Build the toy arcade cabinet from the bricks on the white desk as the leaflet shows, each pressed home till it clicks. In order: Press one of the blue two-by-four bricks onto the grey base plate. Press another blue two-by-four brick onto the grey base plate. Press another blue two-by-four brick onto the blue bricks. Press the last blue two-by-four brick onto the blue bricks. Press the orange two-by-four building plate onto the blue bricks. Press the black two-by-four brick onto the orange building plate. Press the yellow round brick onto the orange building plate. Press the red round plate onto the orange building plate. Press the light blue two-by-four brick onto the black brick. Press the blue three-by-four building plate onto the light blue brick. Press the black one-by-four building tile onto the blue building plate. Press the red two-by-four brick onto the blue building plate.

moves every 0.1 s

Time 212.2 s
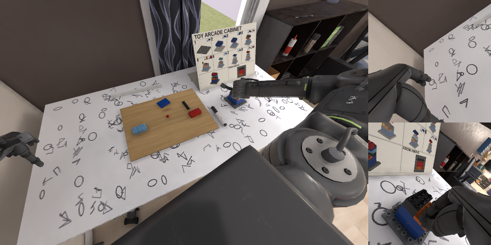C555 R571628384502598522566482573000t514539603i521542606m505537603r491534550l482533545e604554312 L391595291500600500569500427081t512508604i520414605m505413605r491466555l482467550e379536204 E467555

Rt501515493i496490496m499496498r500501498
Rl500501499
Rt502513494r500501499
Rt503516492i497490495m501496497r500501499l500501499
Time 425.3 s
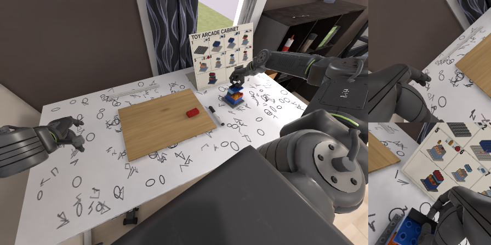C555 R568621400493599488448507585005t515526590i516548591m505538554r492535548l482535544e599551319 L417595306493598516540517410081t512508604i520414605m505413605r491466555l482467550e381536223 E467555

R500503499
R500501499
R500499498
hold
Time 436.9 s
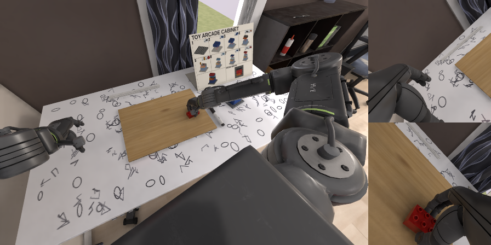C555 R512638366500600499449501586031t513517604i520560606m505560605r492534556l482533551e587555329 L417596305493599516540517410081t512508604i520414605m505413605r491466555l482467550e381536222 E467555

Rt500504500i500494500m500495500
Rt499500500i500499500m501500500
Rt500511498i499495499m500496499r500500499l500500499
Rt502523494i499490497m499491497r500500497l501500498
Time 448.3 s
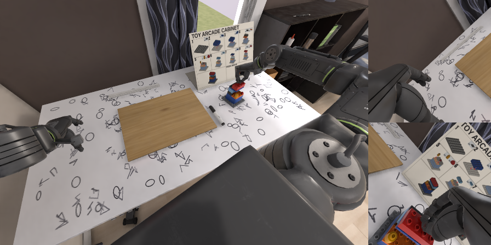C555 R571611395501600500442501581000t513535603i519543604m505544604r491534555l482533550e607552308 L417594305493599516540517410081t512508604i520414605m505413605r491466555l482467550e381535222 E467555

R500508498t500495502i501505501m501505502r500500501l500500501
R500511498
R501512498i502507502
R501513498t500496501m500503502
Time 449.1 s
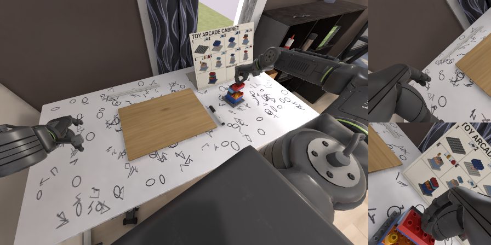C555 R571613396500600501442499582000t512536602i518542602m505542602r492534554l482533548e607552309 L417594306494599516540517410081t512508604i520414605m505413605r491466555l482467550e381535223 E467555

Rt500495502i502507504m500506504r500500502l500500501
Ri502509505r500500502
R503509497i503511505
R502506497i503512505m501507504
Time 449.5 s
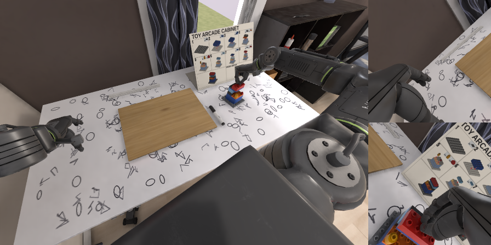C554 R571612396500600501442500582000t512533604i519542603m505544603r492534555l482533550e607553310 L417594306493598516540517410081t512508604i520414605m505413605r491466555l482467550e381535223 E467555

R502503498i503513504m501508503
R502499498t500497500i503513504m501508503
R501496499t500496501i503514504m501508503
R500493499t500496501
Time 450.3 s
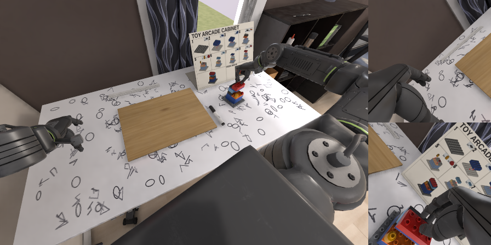C555 R571610395501600499442501581007t512530605i520550606m505550606r492534555l482533550e607552307 L417594305493599516540517410081t512508604i520414605m505413605r491466555l482467550e380535222 E467555

Rm500497499
hold
Rt500498499i500501499m500501499
R499498498t500492500i500507500m500508500
Rt500487500i500513500m500513500
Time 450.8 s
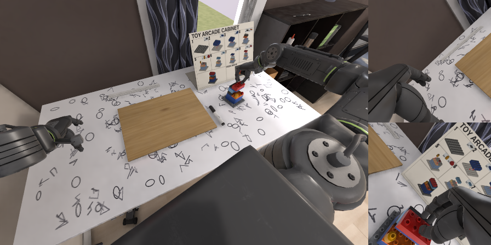C555 R571610395501600499442501581014t512526605i520553605m506553605r492534555l482533550e608552307 L417594305493599516540517410081t512508604i520414605m505413605r491466555l482467550e380535222 E467555

Rt500483500i500516500m500516500
R500498498t500485500i500515500m500514500
Ri500509500
R500499498
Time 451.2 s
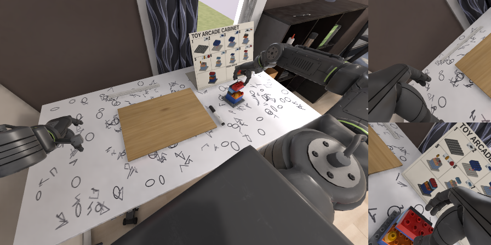C555 R571609395501600499442501581047t512510605i520569606m506569605r492534555l482533550e608552307 L417594305493599516540517410081t512508604i520414605m505413605r491466555l482467550e380535222 E467555

R499503498
R499507498
R499510499
R500511499
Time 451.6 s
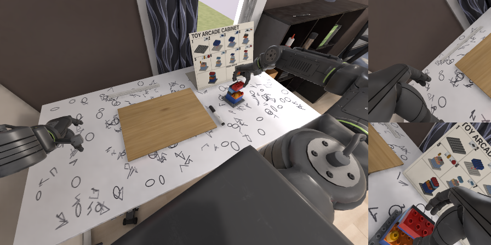C555 R571612394501600499442501581048t512509605i520569606m506569605r492534555l482533550e608552307 L417594305493599516540517410081t512508604i520414605m505413605r491466555l482467550e380535222 E467555

R500510499
R500508499
hold
R500502499
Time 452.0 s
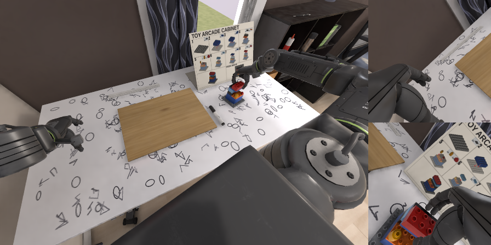C555 R571615395501600499442501581048t512509605i520569606m506569605r492534555l482533550e607552308 L417594305493599516540517410081t512508604i520414605m505413605r491466555l482467550e380535222 E467555

hold
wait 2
R500500499t500504500i500498500m500497500
R501500498t500506500i500495500m500495500
Rm500495500
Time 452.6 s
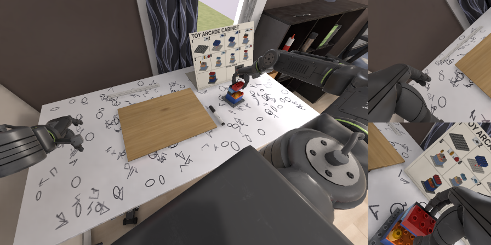C555 R571615395501600499442501581043t512512605i520567606m506567606r492534555l482533550e607552308 L417594305493599516540517410081t512508604i520414605m505413605r491466555l482467550e380535222 E467555

R500500498t500505500i500495500m500495500
Rt500504500i500495500m500494500
Rt500504500i500495500m500494500
Rt500504500i500494500m500494500
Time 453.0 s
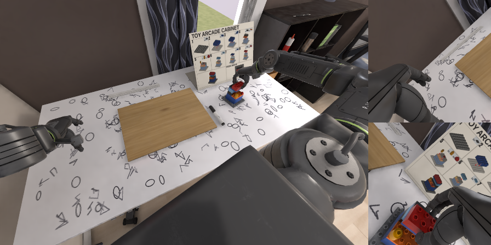C555 R571616394501600499442501581031t512517605i520561606m506560606r492534555l482533550e607552308 L417594305493599516540517410081t512508604i520414605m505413605r491466555l482467550e380535222 E467555

Rt500505500i500494500m500500499
Rt500501500i500499500m500498500
Rt501509498i500496499m499495498
Rt501517495i499492497m499491497r500500498l500500498
Rt502522493i499489497m499489496l501500498
Rr500500498
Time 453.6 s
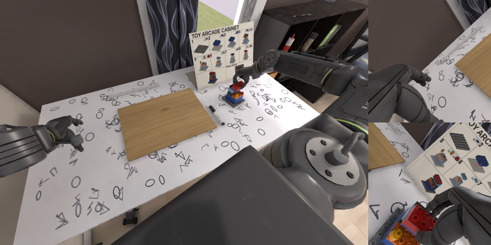C555 R571616394501600499442501581026t513519604i520558605m505558605r492534553l482533548e607552308 L417594305493599516540517410081t512508604i520414605m505413605r491466555l482467550e380535221 E467555

R500498499t502521494m500489496r500500498l501500498
Rr500500498
Ri498489497r500500498l500500498
hold
Rr500500498l500500498
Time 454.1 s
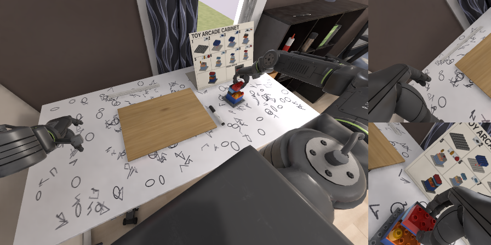C555 R571616394501600499442501581026t513519604i519558605m505558605r492534550l482533545e607552308 L417594305493599516540517410081t512508604i520414605m505413605r491466555l482467550e380535221 E467555

hold
R500497499
R500496499r500501498l500501499
R500495499
hold
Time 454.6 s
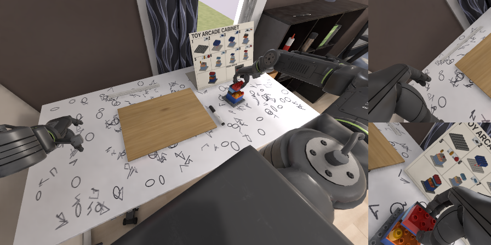C555 R571615394501600499442501581026t513519604i519558605m505558605r492534548l482534544e607552308 L417594305493599516540517410081t512508604i520414605m505413605r491466555l482467550e380535221 E467555

hold
hold
R500499499
R500501499
R500502498
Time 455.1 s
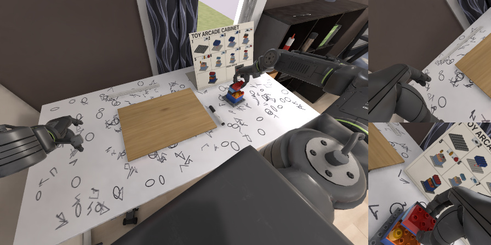C555 R572615395501600499442501581026t513519604i519558605m505558605r492535548l482534544e607552308 L417594305493599516540517410081t512508604i520414605m505413605r491466555l482467550e380535221 E467555

R499502498
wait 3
R500499499t501516496i500492498m500492498r500501499l500501499
Rt500506499i500497499m500497499l500501500
Rt500499500i500501500m500501500r500499500l500500501
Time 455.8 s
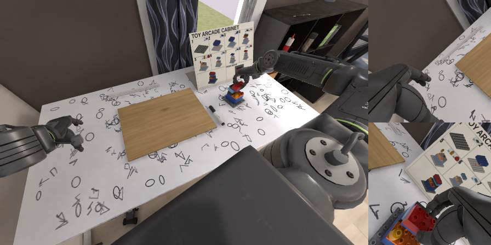C555 R571616394501600499442501581028t513518605i520559605m506559605r492535547l482535543e607552308 L417594305493599516540517410081t512508604i520414605m505413605r491466555l482467550e380535222 E467555

Rt500499500i499501500m500501500r500499501l500499501
Rt500499500i499502500m500502500
Rt500498500i500502500m500502500
Rt500495500i500505500m500506500r500500501
Rt500490500i500510500m500511500r500500503l501499502
Ri500510500m500511500r500499503l501498503
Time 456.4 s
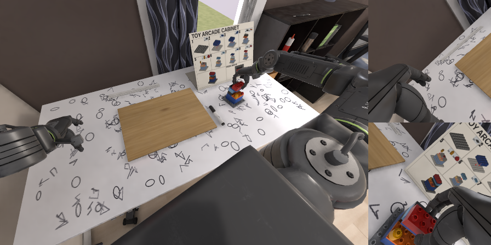C555 R572616394501600499442501581041t513512605i519565605m506566605r492534549l482534545e607552308 L417594305493599516540517410081t512508604i520414605m505413605r491466555l482467550e380535222 E467555

Rm500509500r500498503l500499504
Ri501503500m499506500r500499502l500500503
Rm500501500r500500502l500500502
Rm500498500
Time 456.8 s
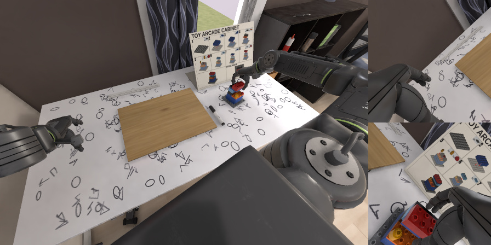C555 R572616394501600499442501581054t513506605i520572605m505574605r492533553l482532549e607552308 L417594305493599516540517410081t512508604i520414605m505413605r491466555l482467550e380535222 E467555

Rr500500501l500500501
Rr500500501
R500497499
R500495499r500501502
R500493499
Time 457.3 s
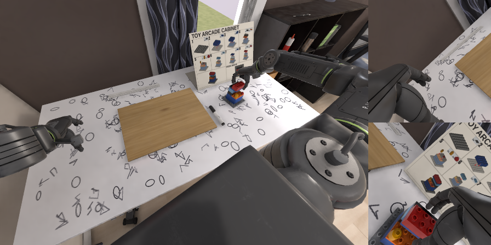C555 R572615394501600499442501581053t513506605i520572605m505572605r492533555l482533550e607552308 L417594305493599516540517410081t512508604i520414605m505413605r491466555l482467550e380535222 E467555

R499492499
R499493499
hold
hold
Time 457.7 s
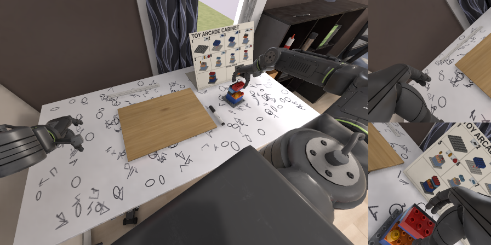C555 R571613395501600499442501581053t513506605i520572605m505572605r492534556l482533550e607552308 L417594305493599516540517410081t512508604i520414605m505413605r491466555l482467550e380535222 E467555

hold
R500495499t500497500i500503500m500503500
R501489499t500492500i500509500m500508500
R501481499t500487500i500513500m500514500
R502475498t500486499i500513499m500514500
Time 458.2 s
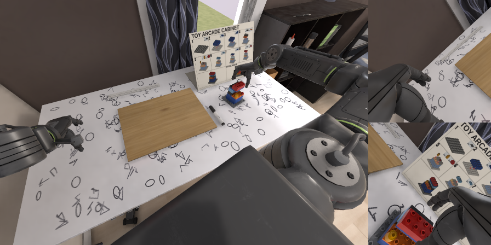C555 R572610395500600499442501582076t512495605i520584606m505583606r492534556l482533550e608552307 L417594305493599516540517410081t512508604i520414605m505413605r491466555l482467550e380535222 E467555

R507470495
R514468492
R521472489e507505486
R525478488
